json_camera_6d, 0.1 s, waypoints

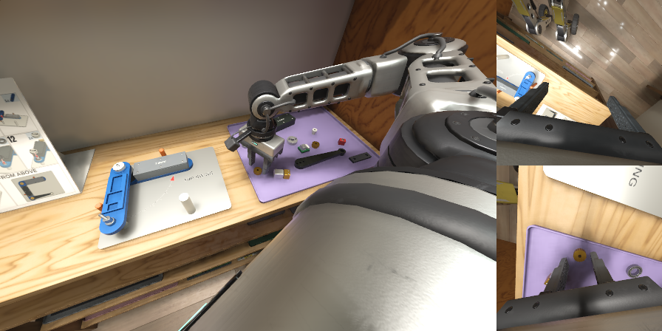R 31 -1 515, 0 64 77, -76 -50 42, 41. L -404 122 3, 0 64 77, -74 51 -43, 110. Base. Head -42 50. Camera 434, 0 -64 -77
{"right": {"position": [0.031, -0.001, 0.515], "rotation": [-0.653, 0.581, -0.486, -0.757, -0.503, 0.417], "gripper": 0.041}, "left": {"position": [-0.404, 0.122, 0.003], "rotation": [0.671, 0.568, -0.476, -0.742, 0.514, -0.431], "gripper": 0.110}, "base": [0.000, 0.000, 0.000], "head": [-0.734, 0.873]}

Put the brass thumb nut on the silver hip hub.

{"right": {"position": [0.029, 0.003, 0.519], "rotation": [-0.646, 0.587, -0.488, -0.764, -0.494, 0.416], "gripper": 0.041}, "left": {"position": [-0.405, 0.122, 0.003], "rotation": [0.671, 0.568, -0.476, -0.742, 0.514, -0.431], "gripper": 0.110}, "base": [0.000, 0.000, 0.000], "head": [-0.733, 0.872]}
